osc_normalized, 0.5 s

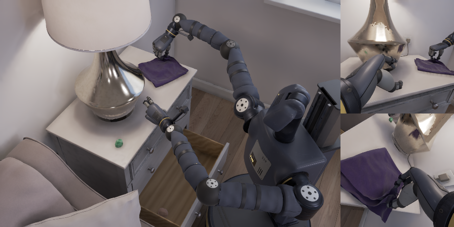R 320 -762 778, 20 -12 -97, 84 54 10, 25, tips 17 -2 125, 21 42 116, 5 36 68, -10 42 56, -22 42 51. L 428 -404 809, -25 -76 -60, -69 58 -44, 58, tips 11 -22 124, 22 -104 125, 4 -87 125, -10 -43 56, -22 -42 51. Camera 692 662 2007, -19 -63 -75, -96 28 1

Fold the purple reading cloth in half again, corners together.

[-0.121, -0.133, 0.130, 0.000, 0.000, 0.001, 0.42, 0.000, 0.000, 0.000, 0.000, 0.000, 0.000, 0.000, 0.025, -0.020, 0.000, 0.000, 0.000, 0.000, 0.000, 0.000, 0.001, 0.001, 0.000, 0.000, 0.000, 0.001, -0.21, 0.000, 0.000, 0.000, 0.000, 0.000, 0.000, 0.000, 0.000, 0.000, 0.000, 0.000, 0.000, 0.000, 0.000, 0.000]
